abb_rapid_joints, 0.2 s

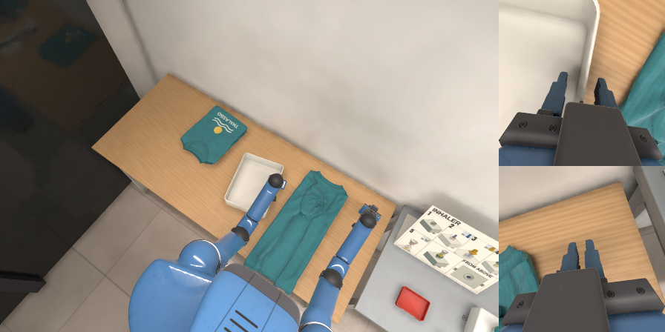R joints 3 39 63 -4 -61 5, 796 -263 890, 64 -9 -77, -13 -99 0, 14. L joints -1 26 84 -4 -91 12, 659 225 852, 33 7 -94, 21 -98 0, 44. Torso joints 631. Base. Camera 77 12 2388, 34 24 -91, 56 -83 0
T_ROB_R: MoveAbsJ [2.8,38.8,62.6,-3.7,-61.5,5.5], vmax, fine, tool0;
T_ROB_R: g_MoveTo 13.6;
T_ROB_L: MoveAbsJ [-0.8,26.3,84.1,-4.5,-90.8,12.1], vmax, fine, tool0;
T_ROB_L: g_MoveTo 44.3;
Set_torso [630.6];
Set_base [0.0,0.0,0.0];

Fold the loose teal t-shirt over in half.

T_ROB_L: MoveAbsJ [-0.8,26.5,85.0,-4.5,-91.9,12.0], vmax, fine, tool0;
